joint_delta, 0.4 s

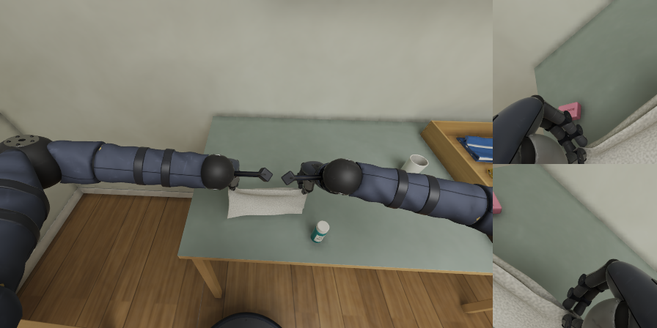R joints 63 53 -83 122 32 -74 75, 493 -176 147, 0 0 -100, 100 2 0, 3, tips 16 40 123, 24 58 125, 6 59 124, -10 43 56, -22 42 51. L joints 80 28 -102 113 37 -78 92, 502 40 148, 0 0 -100, -100 5 0, 0, tips 16 -43 123, 24 -57 125, 5 -55 124, -10 -43 56, -22 -42 51. Torso joints 808. Base. Head 0 49. Camera 128 0 677, 66 0 -75, 0 -100 0

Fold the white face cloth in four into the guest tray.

R497501499498497504500497t501520491i498489496m499490495r500500500l501499501 L498499499496498503499500t502480491i498511496m501510495r500500500l500500500
